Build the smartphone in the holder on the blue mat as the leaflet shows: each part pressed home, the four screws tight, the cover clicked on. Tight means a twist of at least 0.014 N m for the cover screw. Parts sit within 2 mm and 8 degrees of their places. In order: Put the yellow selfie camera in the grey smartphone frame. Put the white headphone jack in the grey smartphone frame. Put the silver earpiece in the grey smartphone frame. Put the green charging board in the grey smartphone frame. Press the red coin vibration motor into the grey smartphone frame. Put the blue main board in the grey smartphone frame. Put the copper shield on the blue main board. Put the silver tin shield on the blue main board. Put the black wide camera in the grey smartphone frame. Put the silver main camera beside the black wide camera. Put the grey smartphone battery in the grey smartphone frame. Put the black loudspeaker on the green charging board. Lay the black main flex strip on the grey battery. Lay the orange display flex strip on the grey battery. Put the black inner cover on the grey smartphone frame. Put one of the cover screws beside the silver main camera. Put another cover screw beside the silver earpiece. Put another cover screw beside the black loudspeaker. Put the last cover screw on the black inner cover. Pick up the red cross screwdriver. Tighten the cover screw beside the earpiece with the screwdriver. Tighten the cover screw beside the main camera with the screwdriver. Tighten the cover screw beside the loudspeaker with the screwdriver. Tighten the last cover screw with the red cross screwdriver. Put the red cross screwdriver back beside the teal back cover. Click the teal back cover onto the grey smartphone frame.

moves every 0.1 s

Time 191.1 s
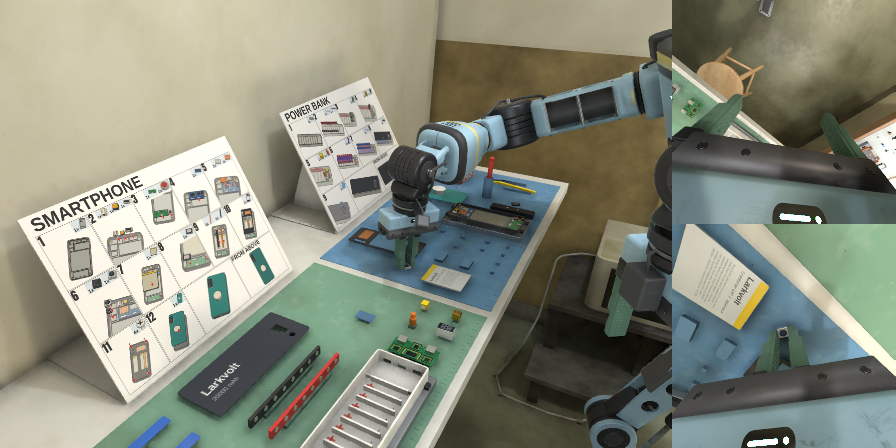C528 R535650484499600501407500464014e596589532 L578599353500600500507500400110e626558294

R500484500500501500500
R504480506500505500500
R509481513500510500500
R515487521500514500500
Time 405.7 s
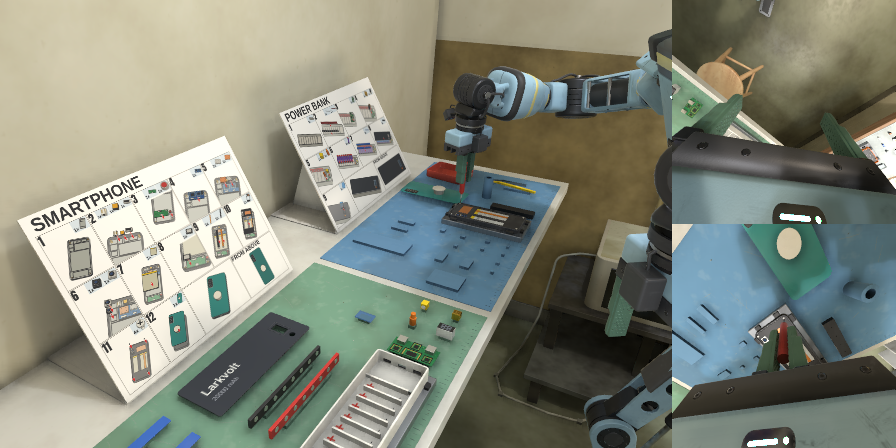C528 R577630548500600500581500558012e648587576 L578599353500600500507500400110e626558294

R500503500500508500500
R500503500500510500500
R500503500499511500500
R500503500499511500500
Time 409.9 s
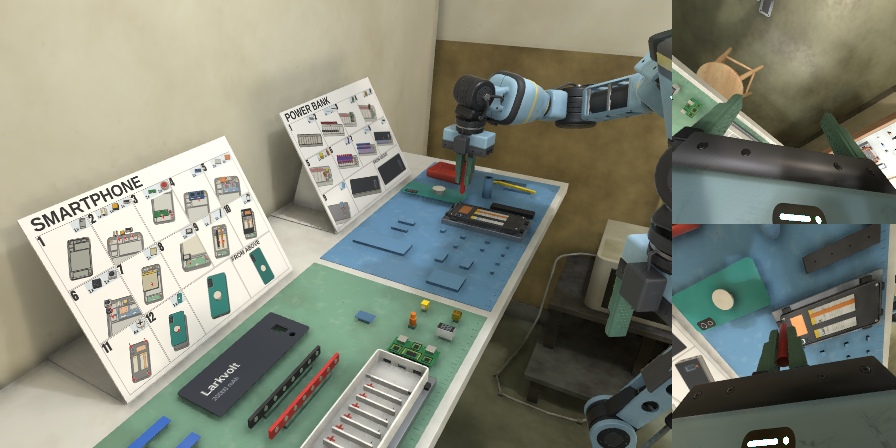C528 R577631548500600500577500436012e648592574 L578599353500600500507500400110e626558294

R500499500
R500498500500497500500
R500497500500479500500
R500498500500459500500
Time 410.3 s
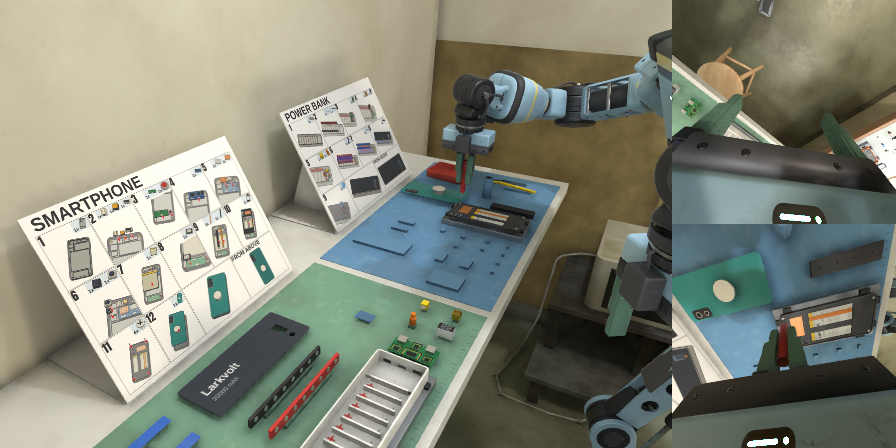C528 R577630548500600500589500454012e648592574 L578599353500600500507500400110e626558294

R499499501500451500500
R499500501500449500500
R499500500500450500500
R500500499500449500500
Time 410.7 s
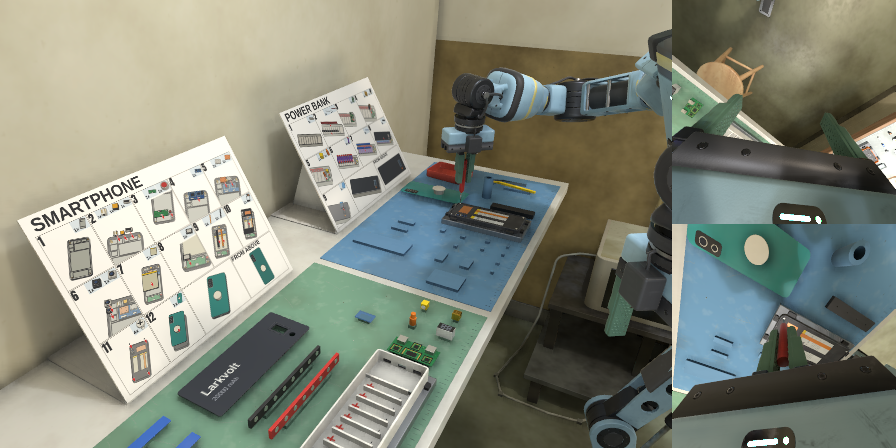C528 R577630548500600500596500529012e648589575 L578599353500600500507500400110e626558294

R500500500500450500500
R500500500500450501500
R500501500500449500500
R500501500500452500500
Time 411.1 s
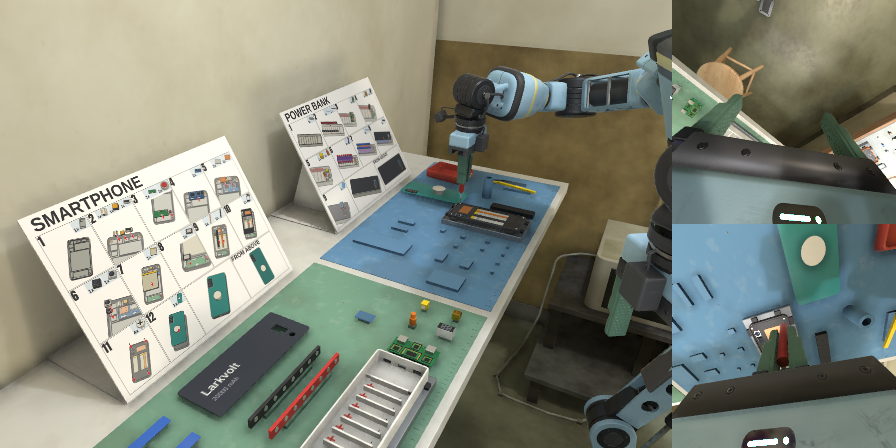C528 R577631548500600500550500587012e648587576 L578599353500600500507500400110e626558294

R500500500500470500500
hold
hold
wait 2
R500501500
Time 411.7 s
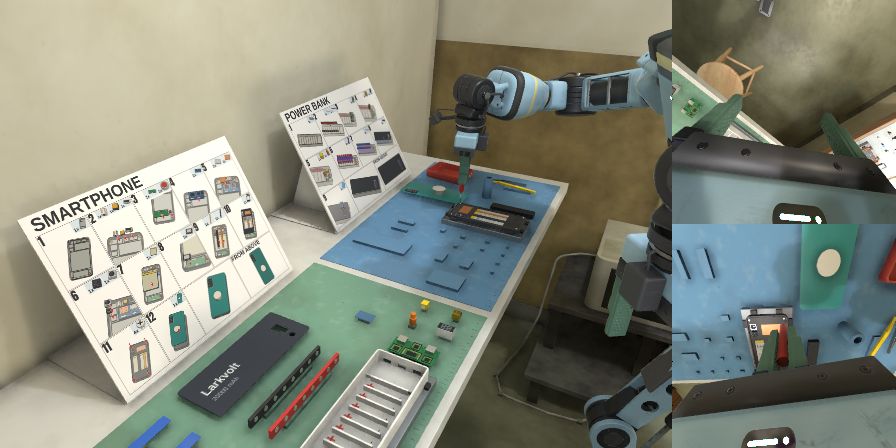C528 R577630548500600500534500594012e648586576 L578599353500600500507500400110e626558294

R500503500
R500504499
R500504500
R501504500500502500500
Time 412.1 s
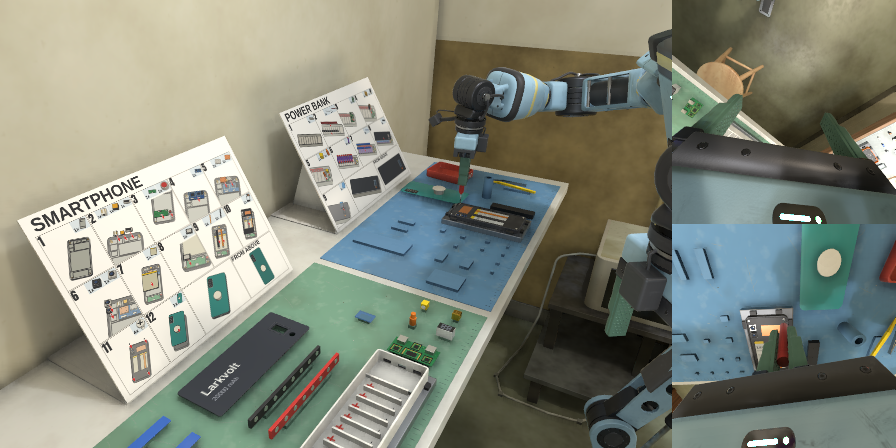C528 R577631548500600501534499594012e648586576 L578599353500600500507500400110e626558294

R501504500499516500500
R500504500499530499500
R500504500500537499500
R501504499500539500500
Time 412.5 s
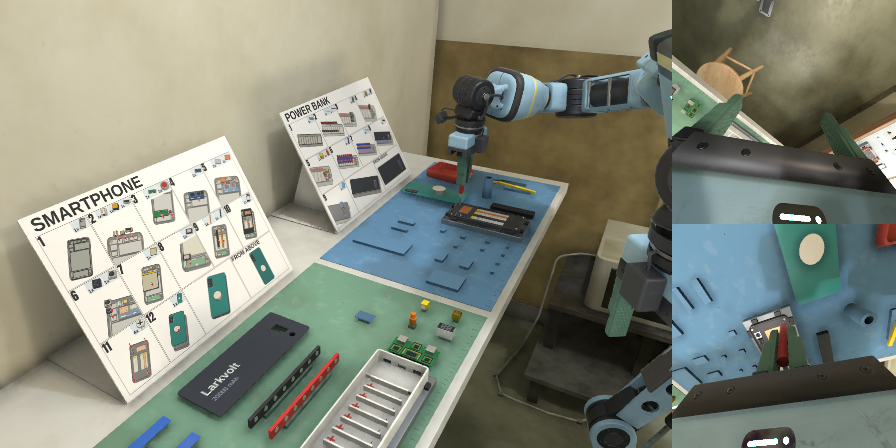C528 R577631548500600500566500575012e648587576 L578599353500600500507500400110e626558294

R501504499500539500500
R501504499500539499500
R500504500500539499500
R500504500500539499500
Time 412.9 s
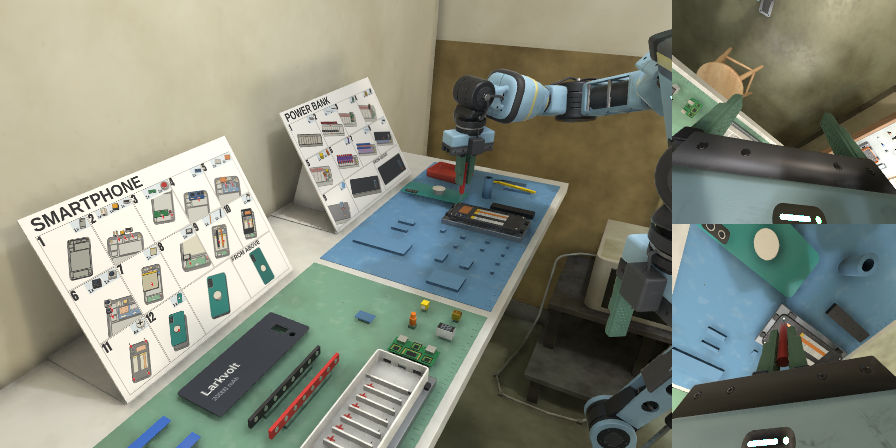C528 R577631548500600500596500526012e648589575 L578599353500600500507500400110e626558294

R500504500500539500500
R500504500500540500500
R500504500499539500500e500503499
R500504500499537499500
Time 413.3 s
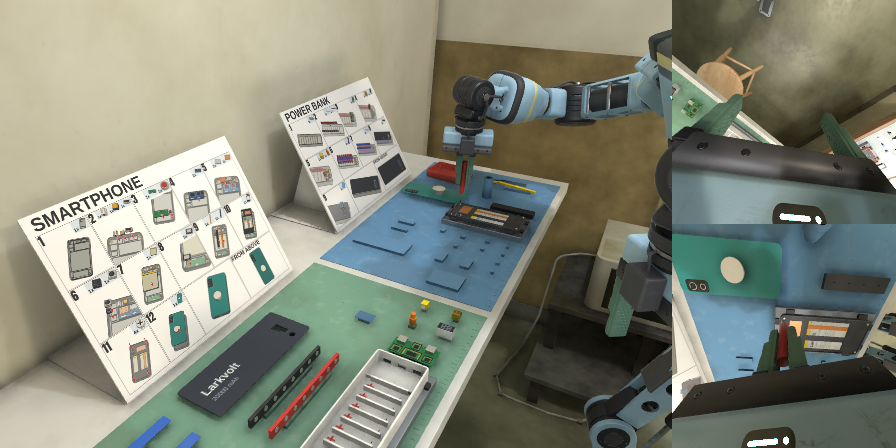C528 R576631548500600500595500469012e648591574 L578599353500600500507500400110e626558294

R500504500500523499500
R500504500500509500500
R501504500500502500500
hold
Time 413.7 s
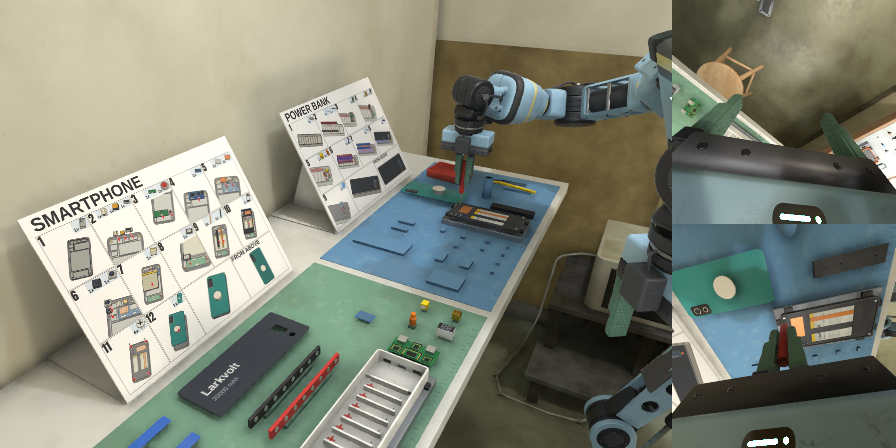C528 R576631548500600500587500450012e648592574 L578599353500600500507500400110e626558294

R500504500500501499500
R501504500500506499500
R501504500500512500500
R501504501500514500500
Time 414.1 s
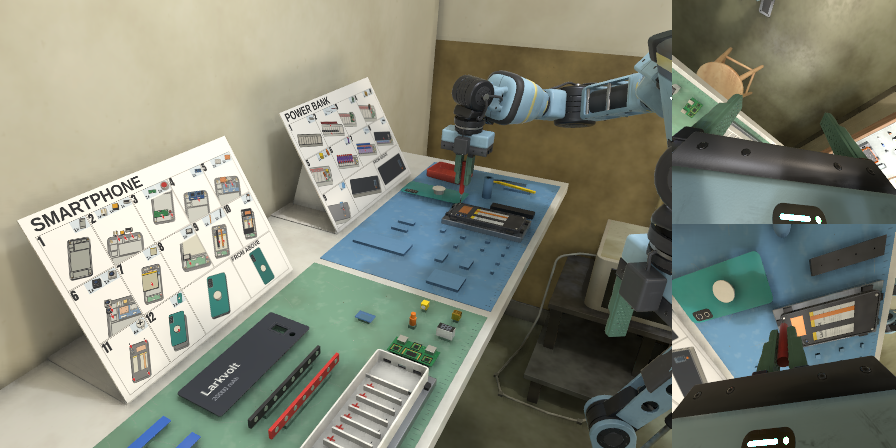C528 R576631548500600500582500443012e648592574 L578599353500600500507500400110e626558294

R501504501500514499500
R501504500500515499500
R501504500500515500500
R500504500500515500500
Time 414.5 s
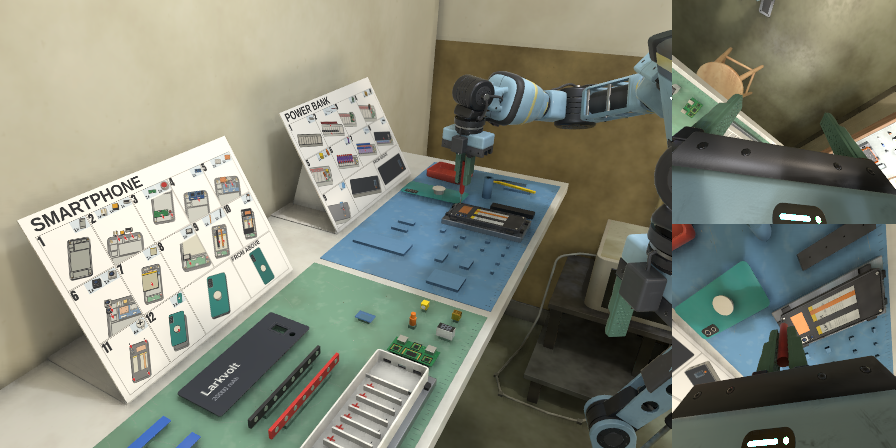C528 R577631548499600500568500427012e648593574 L578599353500600500507500400110e626558294

R500504500500514499500
R500504500500509499500
hold
hold
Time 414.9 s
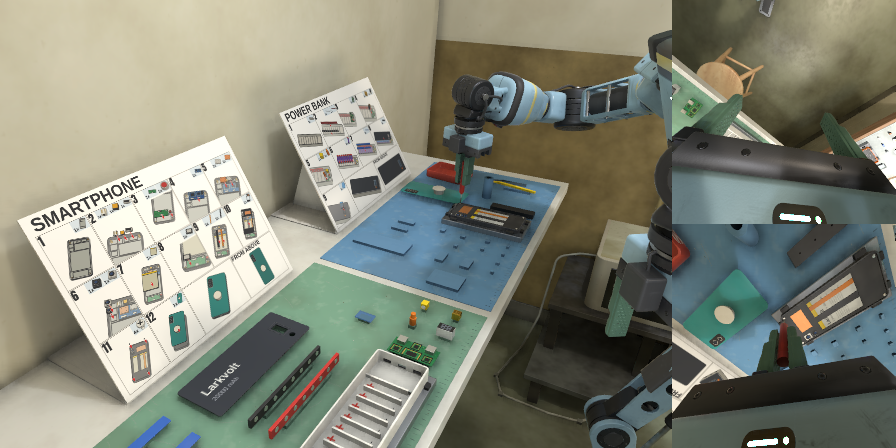C528 R576631548500600500558500418012e647594573 L578599353500600500507500400110e626558294

R501501500
R501499500
R501497499
R500496499500499500500
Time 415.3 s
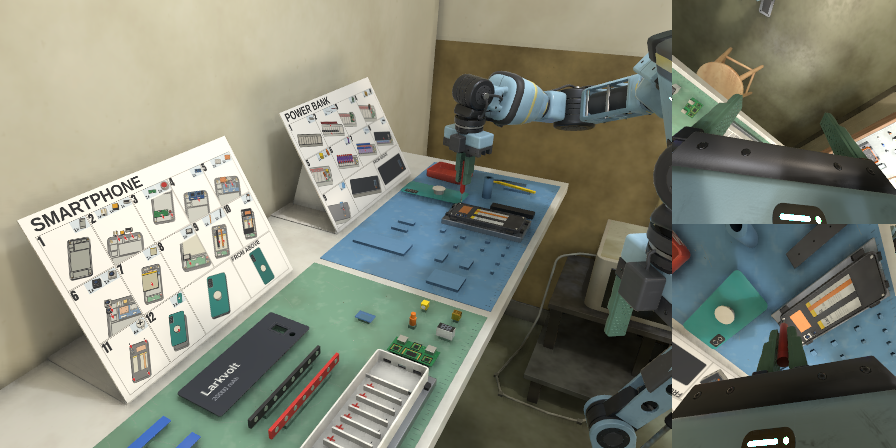C528 R577630548500600500558500418012e647593573 L578599353500600500507500400110e626558294

R500495499500492500500
R499495499500485500500
R497497497500482500500
R496499493500481500500
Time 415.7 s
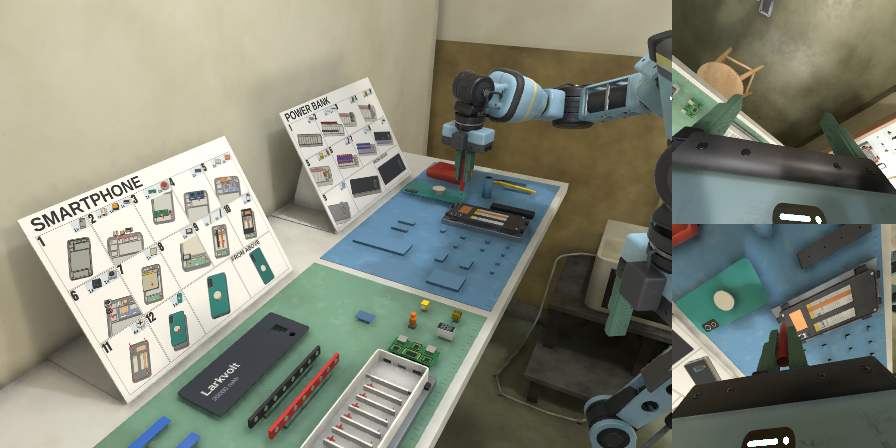C528 R576629547500600500574500433012e646592573 L578599353500600500507500400110e626558294

R494500489500480500500e491498498
R492500487500481500500e489493499
R492500486500482500500
R491500485500481500500
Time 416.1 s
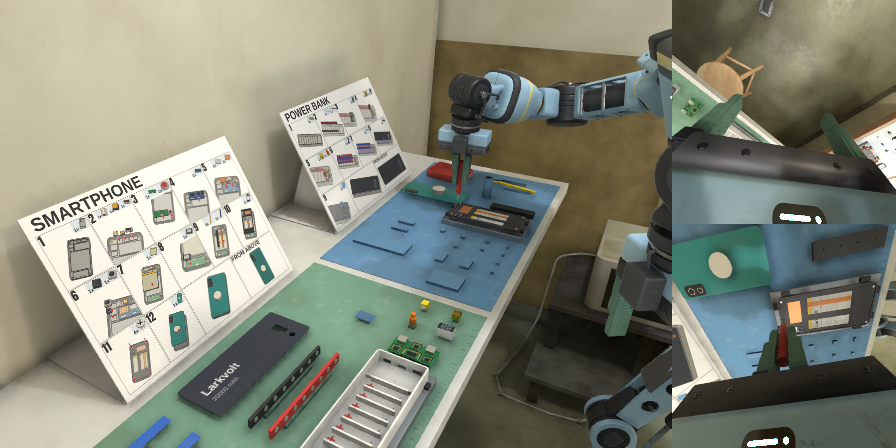C528 R573629541500600500590500457012e642591573 L578599353500600500507500400110e626558294

R491500484500481500500e486495497
R491500486500481500500
R493500488500481500500
R495502491499481500500
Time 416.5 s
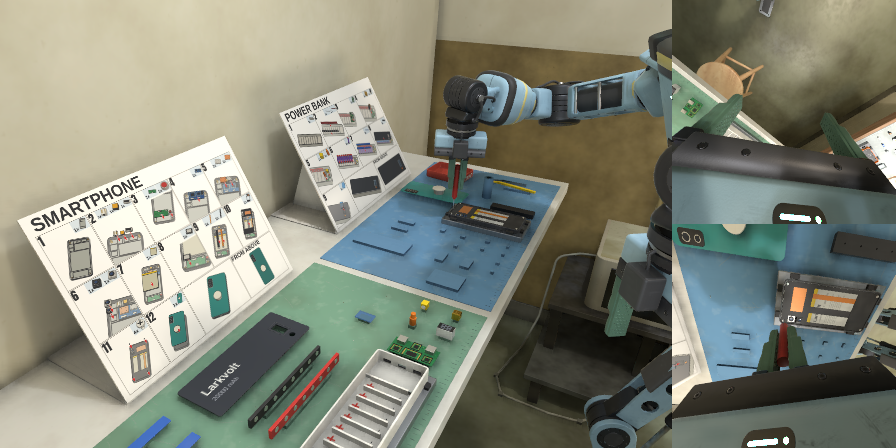C528 R569629536500600500599500485012e636590571 L578599353500600500507500400110e626558294

R497503495499481500500
R499504498500479500500
R500502499500468501500
R499501500500456501500
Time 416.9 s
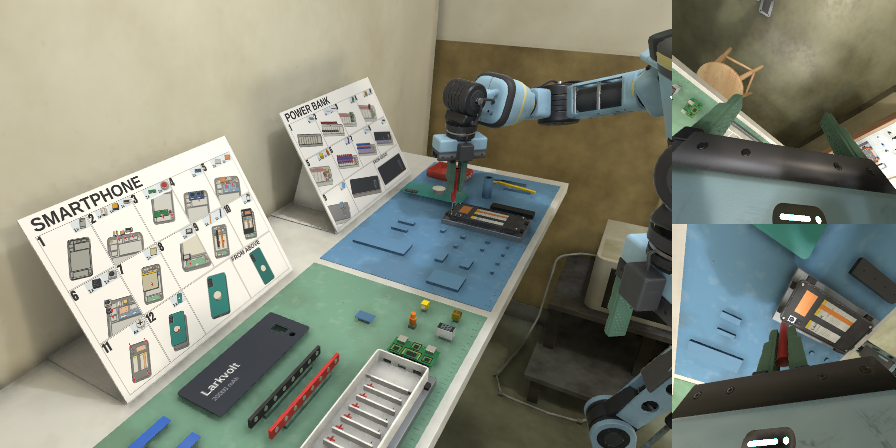C528 R569630535500600500596500528012e635590571 L578599353500600500507500400110e626558294

R500500500500451500500
R501500501500450500500
R500500501500450500500
R500500500500449500500
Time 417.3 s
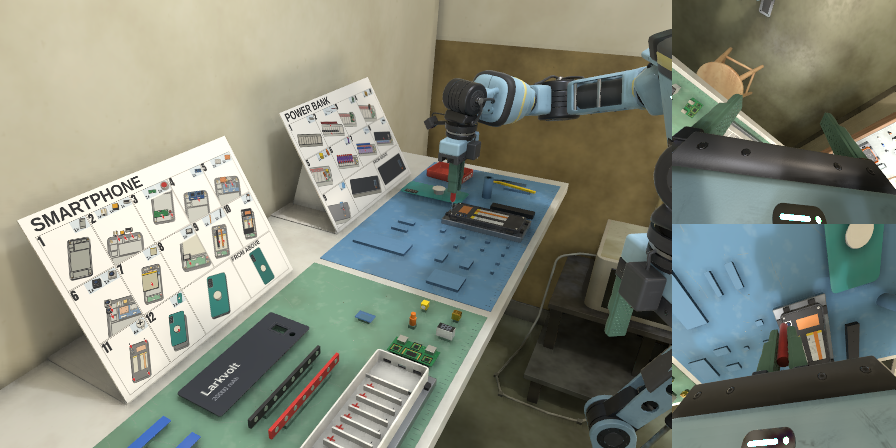C528 R569630535500600500551500586012e635587572 L578599353500600500507500400110e626558294

R500500500500450500500
R500500500500449500500
R499500500500449500500
R500500500500449500500
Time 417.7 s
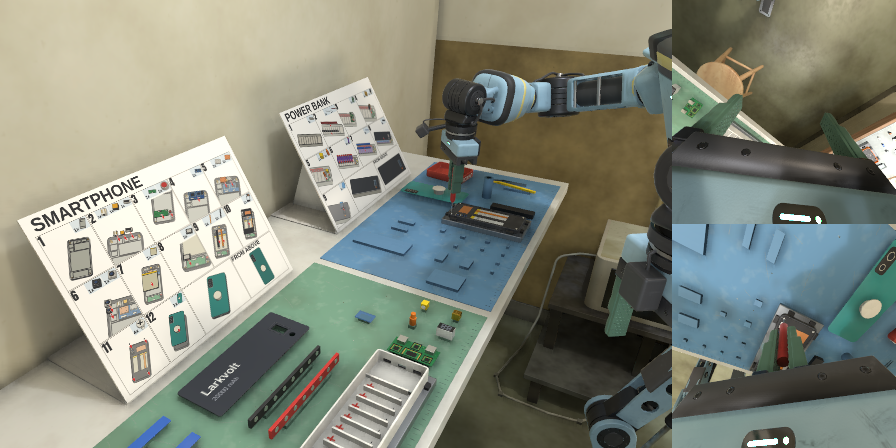C528 R569630535500600500477500597012e635585572 L578599353500600500507500400110e626558294

R500500501500450500500e500492503
R500500501500449500500
R499500500499449500500
R500500500499449500500
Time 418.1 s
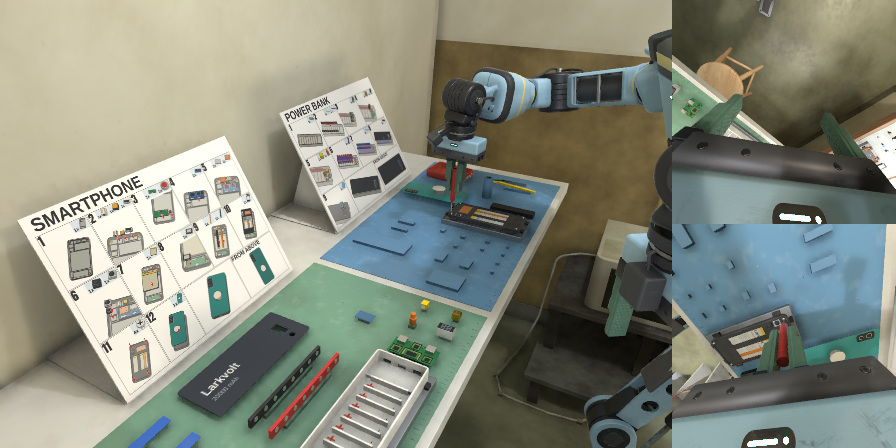C528 R568630535500600500416500554012e635583573 L578599353500600500507500400110e626558294

R500500501500449500500
R500500500500449500500
R500500500500449500500
R500500500500450500500
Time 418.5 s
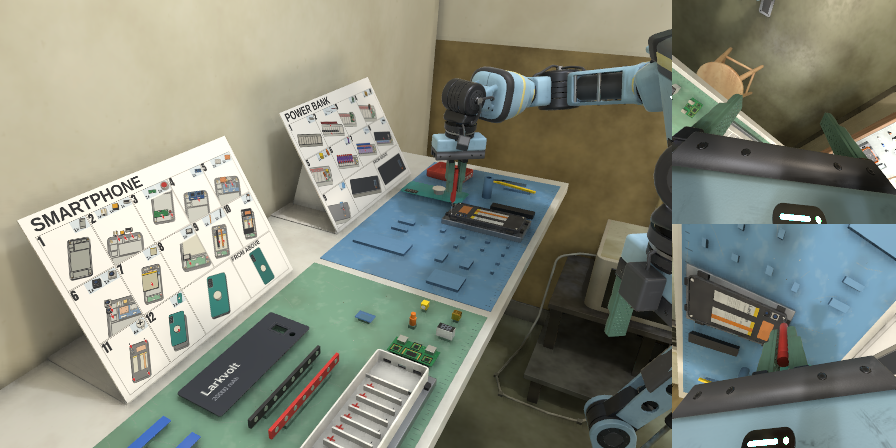C528 R568630535500600500402500480012e635581574 L578599353500600500507500400110e626558294

R499500499500449500500
R499500500500449500500
R500500500500450500500
R501500500500449500500
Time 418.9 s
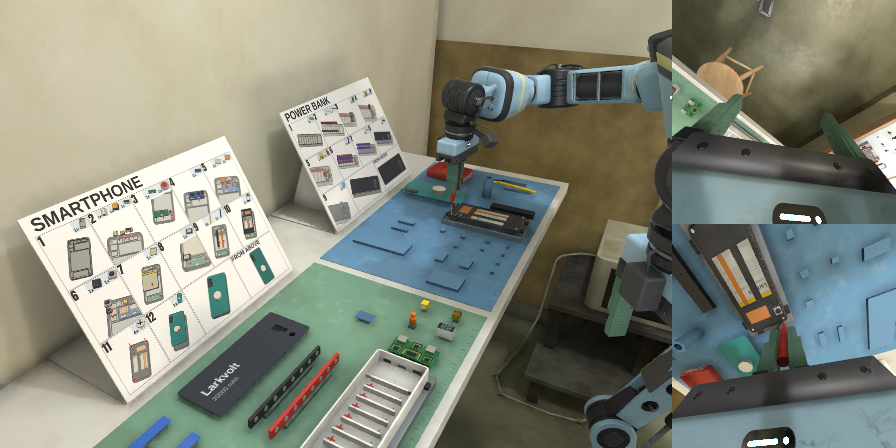C528 R568630535500600500443500418012e635580574 L578599353500600500507500400110e626558294

R500500500500449500500
R500500500500453500500
R500500500500470500500
hold
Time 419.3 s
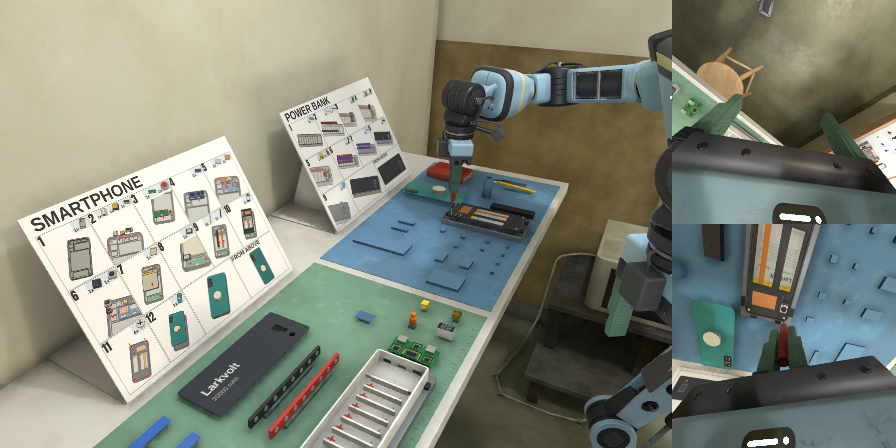C528 R568630535500600500495500400012e635579574 L578599353500600500507500400110e626558294

hold
R500500500500500500500
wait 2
R500501500
R500502500
R500503500
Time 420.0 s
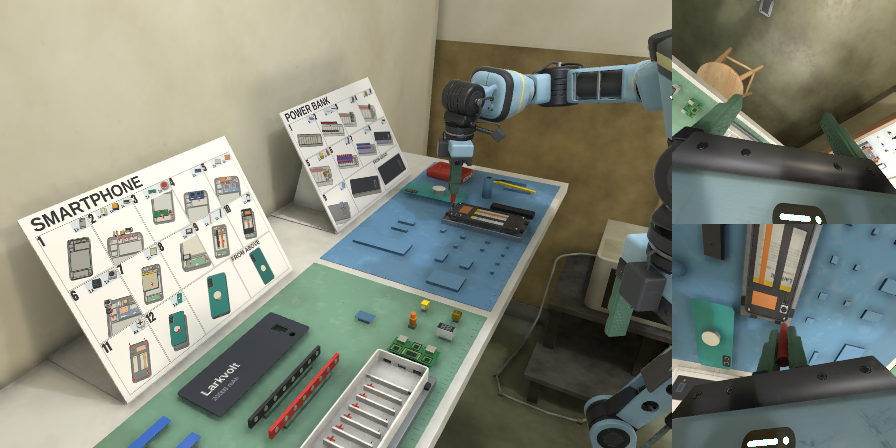C528 R568631535500600500495500400012e635579574 L578599353500600500507500400110e626558294

R500503500500503500500
R499503500500520500500
R499503500500538500500e500500500
R500503500500546500500
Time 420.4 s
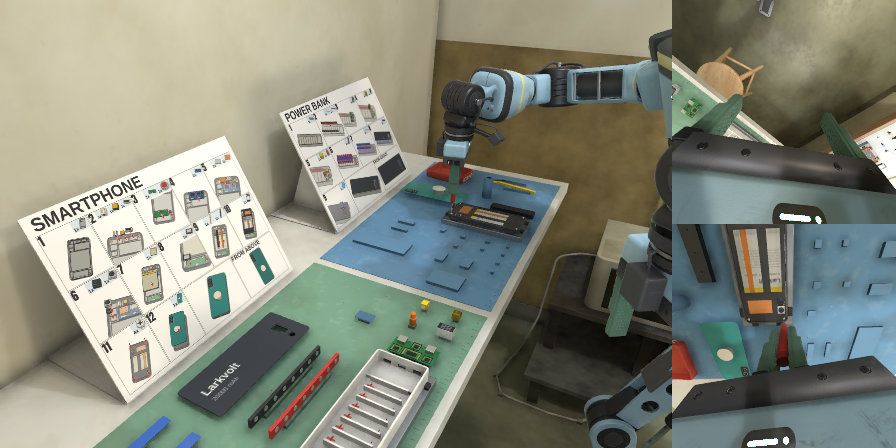C528 R568631535500600500458500409012e634579574 L578599353500600500507500400110e626558294

R500503500500547500500
R500503500500548500500
R500503500500548501500
R500503500500549501500
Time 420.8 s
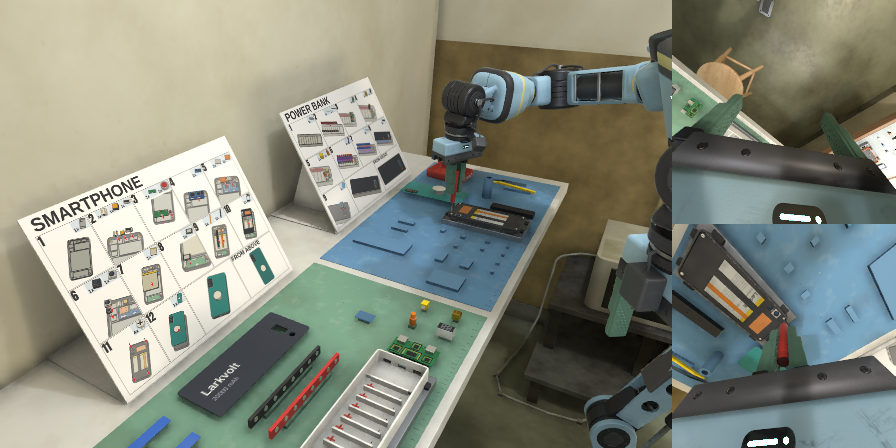C528 R568631535500600501409500458012e635581574 L578599353500600500507500400110e626558294

R500503500500548500500
R500503500500548500500
R500503500500548500500
R500503500500548501500
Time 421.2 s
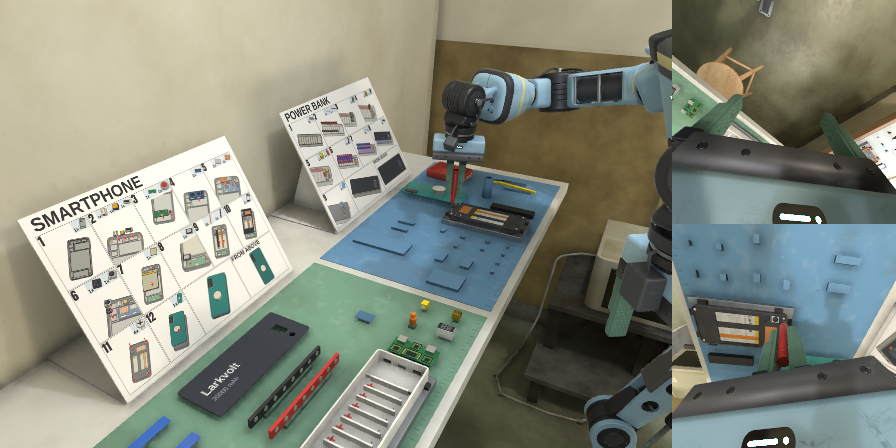C528 R569631535501600500404500528012e635582573 L578599353500600500507500400110e626558294

R500502500500549501500
R500503499500549500500
R500503499500548500500e500502500
R500503499500548500500
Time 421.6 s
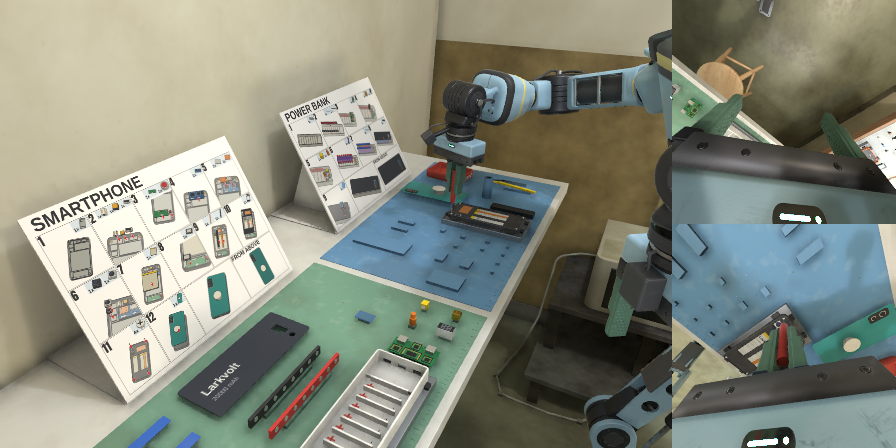C528 R569631535500600500447500585012e635584573 L578599353500600500507500400110e626558294

R500503499500548500500
R500503499500548500500
R500503499500548500500
R500503499500548501500
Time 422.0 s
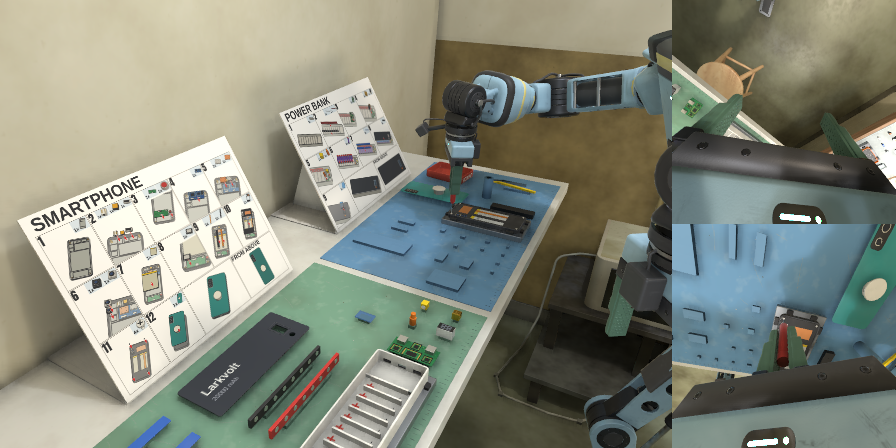C528 R569631535500600501515499599012e635586572 L578599353500600500507500400110e626558294

R500502500500549501500
R499502500499549500500
R499503500499549500500
R500503500500549500500
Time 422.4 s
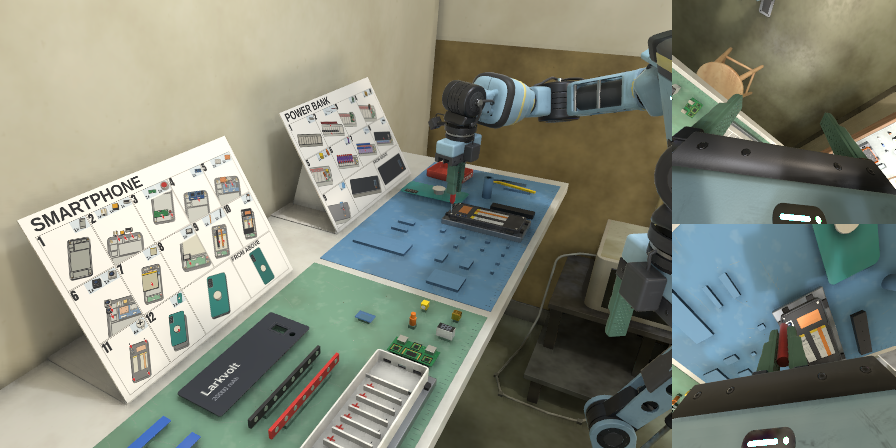C528 R569631535500600500577500564012e635588571 L578599353500600500507500400110e626558294

R500503500500548500500
R500503500500548500500
R500503500500549499500
R500503500500549499500
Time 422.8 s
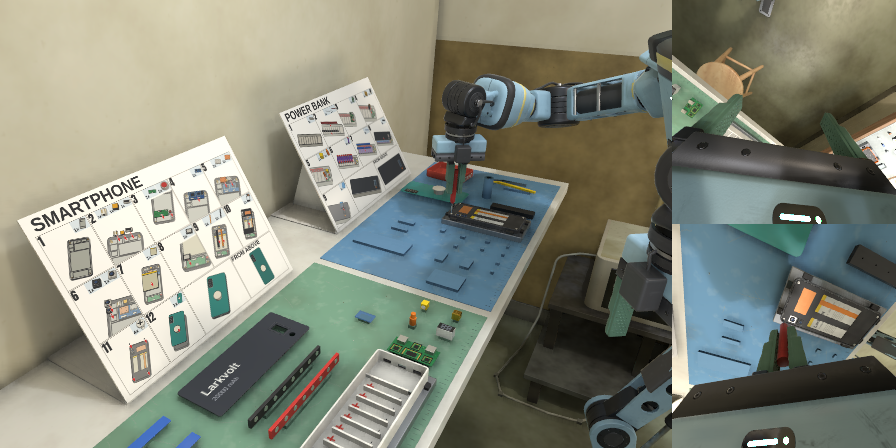C528 R568631535500600500600500496012e635591570 L578599353500600500507500400110e626558294

R500502500500548500500
R501502500500547500500e501504498
R500503500500545500500
R500503500500528500500
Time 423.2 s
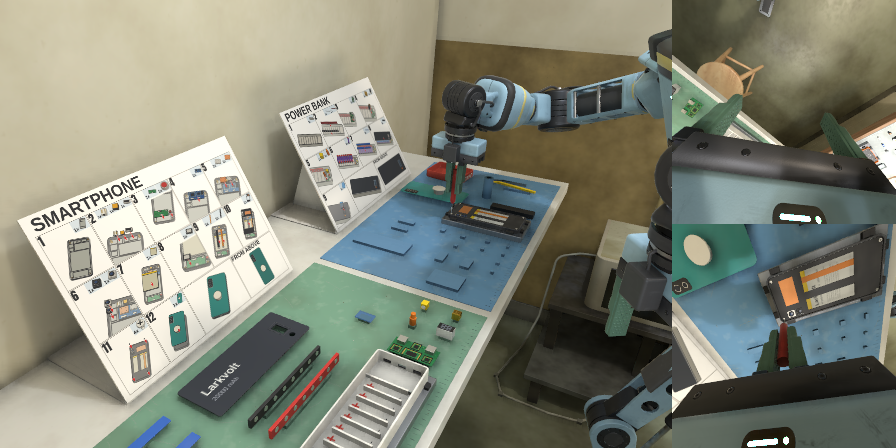C528 R568631535500600500577500436012e635593569 L578599353500600500507500400110e626558294

R500503499500510499500
hold
hold
R501501500
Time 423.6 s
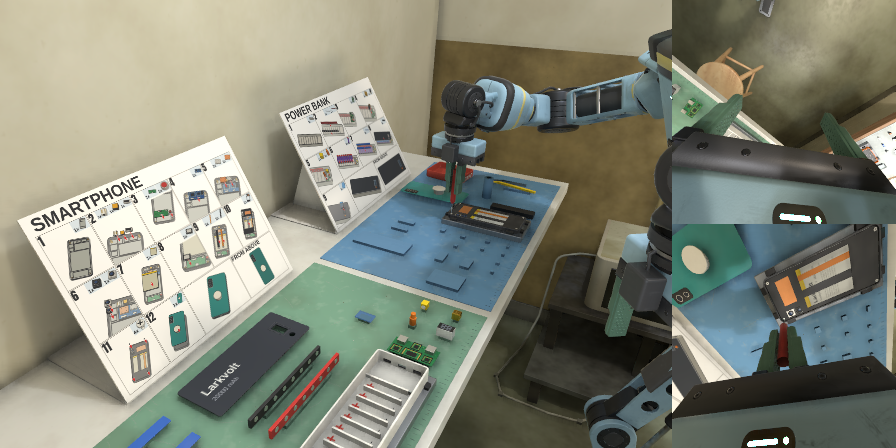C528 R568631535500600500575500433012e635593569 L578599353500600500507500400110e626558294

R501500500
R501499500
R500499500500497500500
R500499500500479500500
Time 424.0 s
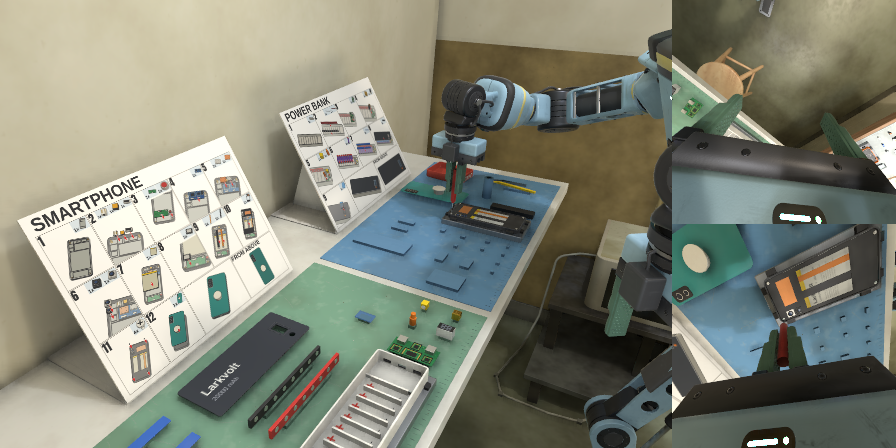C528 R568631535500600500578500438012e635593569 L578599353500600500507500400110e626558294

R500500500500460500500
R500500500500451500500
R500500500500450500500
R500500500500449500500
